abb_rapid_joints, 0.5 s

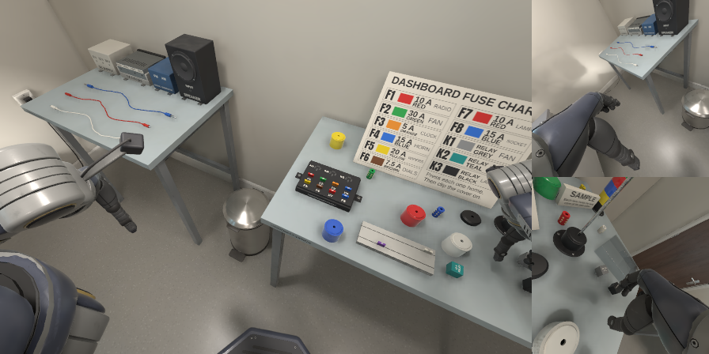R joints 69 63 -81 83 23 -115 91, 400 -514 86, -26 -3 -96, -9 -99 6, 46, tips 15 16 125, 23 77 126, 7 77 125, -10 40 66, -21 39 59. L joints 92 85 -68 144 66 -110 97, 303 336 234, 8 -5 -100, -58 -82 0, 96, tips 15 12 123, 21 -106 124, 4 -106 125, -13 -107 122, -28 -104 102. Torso joints 570. Base. Camera 108 13 626, 62 11 -77, 17 -99 0
T_ROB_R: MoveAbsJ [68.7,63.0,-81.2,82.5,23.4,-115.3,90.6], vmax, fine, tool0;
T_ROB_R: g_MoveTo 46.4;
T_ROB_R: Set_thumb [14.9,15.9,124.9];
T_ROB_R: Set_index [23.3,77.1,125.7];
T_ROB_R: Set_middle [6.6,77.5,124.9];
T_ROB_R: Set_ring [-10.0,40.2,65.7];
T_ROB_R: Set_little [-21.4,39.5,59.4];
T_ROB_L: MoveAbsJ [91.7,84.7,-67.6,144.4,65.7,-110.4,97.2], vmax, fine, tool0;
T_ROB_L: g_MoveTo 96.0;
T_ROB_L: Set_thumb [15.0,12.0,123.1];
T_ROB_L: Set_index [21.1,-105.6,124.2];
T_ROB_L: Set_middle [4.0,-106.2,125.3];
T_ROB_L: Set_ring [-12.6,-106.9,121.5];
T_ROB_L: Set_little [-28.2,-104.4,102.2];
Set_torso [569.8];
Set_base [0.0,0.0,0.0];

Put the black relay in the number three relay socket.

T_ROB_R: MoveAbsJ [68.6,64.9,-78.0,65.4,24.1,-113.3,91.2], vmax, fine, tool0;
T_ROB_R: g_MoveTo 45.8;
T_ROB_R: Set_thumb [15.0,15.9,124.9];
T_ROB_R: Set_index [23.6,76.3,125.8];
T_ROB_R: Set_middle [6.3,77.3,125.4];
T_ROB_R: Set_ring [-10.1,40.3,65.5];
T_ROB_R: Set_little [-21.3,39.2,59.5];
T_ROB_L: MoveAbsJ [91.8,84.7,-67.6,144.4,65.8,-110.4,97.2], vmax, fine, tool0;
